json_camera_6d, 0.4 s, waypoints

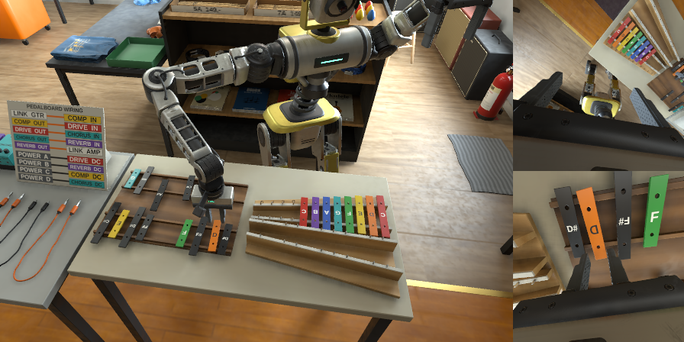R -121 141 993, 0 71 70, -100 -5 6, 28. L 437 -304 754, 0 71 70, -94 24 -24, 110. Base. Camera 852, 0 -71 -70
{"right": {"position": [-0.121, 0.141, 0.993], "rotation": [-0.075, 0.703, -0.708, -0.997, -0.050, 0.055], "gripper": 0.028}, "left": {"position": [0.437, -0.304, 0.754], "rotation": [0.337, 0.660, -0.671, -0.942, 0.238, -0.239], "gripper": 0.110}, "base": [0.000, 0.000, 0.000]}

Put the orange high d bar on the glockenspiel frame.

{"right": {"position": [-0.123, 0.154, 1.006], "rotation": [-0.076, 0.701, -0.710, -0.997, -0.052, 0.054], "gripper": 0.028}, "left": {"position": [0.437, -0.304, 0.753], "rotation": [0.337, 0.661, -0.671, -0.942, 0.238, -0.238], "gripper": 0.110}, "base": [0.000, 0.000, -0.001]}
